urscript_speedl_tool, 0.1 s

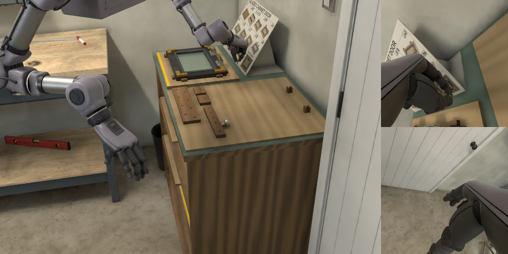R -202 670 945, -6 100 -8, 89 2 -45, 96, tips 15 -12 123, 26 105 124, 5 106 125, -16 106 122, -40 102 103. L 185 730 1840, -4 94 35, -86 15 -49, 0, tips 15 -37 125, 21 -54 126, 5 -44 68, -12 -41 61, -27 -38 55. Base. Camera 843, -2 51 86, 100 4 0

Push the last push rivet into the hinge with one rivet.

speedl(in_tool([0.000, 0.000, 0.000, 0.00, 0.00, 0.00]), a=5) # right
rq_move(0) # right
set_thumb([0.000, 0.000, 0.000]) # right
set_index([0.000, 0.000, 0.000]) # right
set_middle([0.000, 0.000, 0.000]) # right
set_ring([0.000, 0.000, 0.000]) # right
set_little([0.000, 0.000, 0.000]) # right
speedl(in_tool([-0.127, -0.051, 0.057, -0.24, 0.04, -0.63]), a=5) # left
rq_move(255) # left
set_thumb([0.000, 0.000, 0.000]) # left
set_index([0.000, 0.000, 0.000]) # left
set_middle([0.000, 0.000, 0.000]) # left
set_ring([0.000, 0.000, 0.000]) # left
set_little([0.000, 0.000, 0.000]) # left
set_base([0.000, 0.000, 0.00])
